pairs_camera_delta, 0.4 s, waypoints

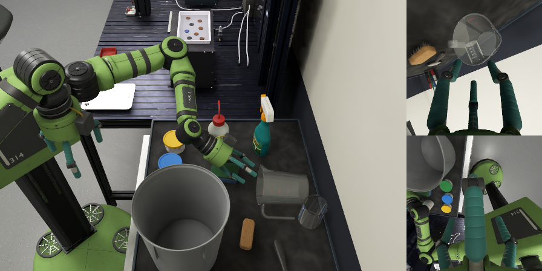R -276 43 746, 0 66 75, -70 53 -47, 102. L 141 116 1056, 80 55 21, 32 -71 63, 56. Camera 1000, 0 -66 -75

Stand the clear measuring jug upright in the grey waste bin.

R: position x=+0 y=+0 z=+0 grip=+1 | L: position x=+11 y=+7 z=+7 rotation rx=-20.6 ry=-10.2 rz=-18.1
